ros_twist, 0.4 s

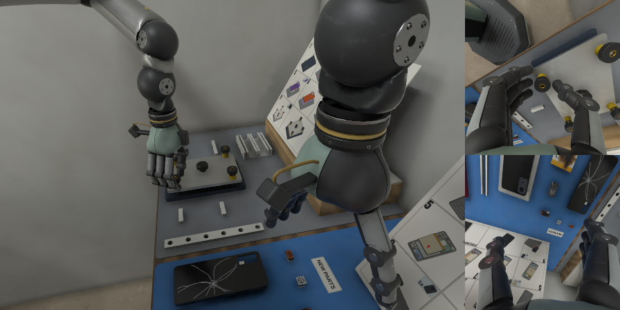R 398 -220 193, 0 0 -100, 0 100 0, 126, tips 0 -75 145, 23 74 147, 0 74 147, -23 74 147. L 367 197 67, -1 0 -100, 84 55 -1, 32, tips 0 26 145, 23 -24 146, 0 -24 147, -23 -23 146. Base. Camera 188 -349 464, 46 71 -53, 82 -57 -5

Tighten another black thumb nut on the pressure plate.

right_twist: {linear: {x: 0.000, y: 0.000, z: 0.000}, angular: {x: 0.00, y: 0.00, z: 0.00}}
right_gripper: {position: 0.126}
right_thumb: {thumb_x: 0.000, thumb_y: 0.000, thumb_z: 0.000}
right_index: {index_x: 0.000, index_y: 0.000, index_z: 0.000}
right_middle: {middle_x: 0.000, middle_y: 0.000, middle_z: 0.000}
right_ring: {ring_x: 0.000, ring_y: 0.000, ring_z: 0.000}
left_twist: {linear: {x: 0.000, y: 0.000, z: 0.000}, angular: {x: 0.00, y: 0.00, z: 2.22}}
left_gripper: {position: 0.032}
left_thumb: {thumb_x: 0.000, thumb_y: 0.000, thumb_z: 0.000}
left_index: {index_x: 0.000, index_y: 0.000, index_z: 0.000}
left_middle: {middle_x: 0.000, middle_y: 0.000, middle_z: 0.000}
left_ring: {ring_x: 0.000, ring_y: 0.000, ring_z: 0.000}
cmd_vel: {linear: {x: 0.000, y: 0.000}, angular: {z: 0.000}}
